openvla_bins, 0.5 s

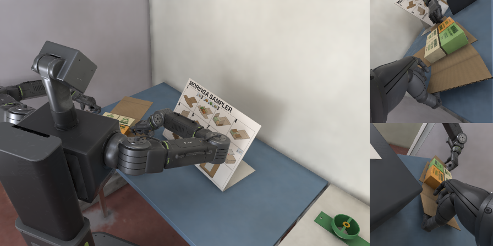R -208 70 1349, -16 74 65, -87 -42 26, 32, tips 13 9 91, 13 70 92, 5 37 63, -8 34 56, -18 33 50. L -473 -43 1476, 10 78 61, -99 9 5, 32, tips 13 -9 91, 13 -70 91, 5 -37 62, -8 -33 56, -17 -33 50. Base. Camera 1709, 4 -79 -62

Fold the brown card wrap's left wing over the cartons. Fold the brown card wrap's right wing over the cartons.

100 90 110 129 127 130 107 128 126 130 128 129 130 128 128 128 128 128 128 128 128 128 159 105 96 127 141 135 107 128 129 130 128 127 130 128 128 128 128 128 128 128 128 128 128 128 128
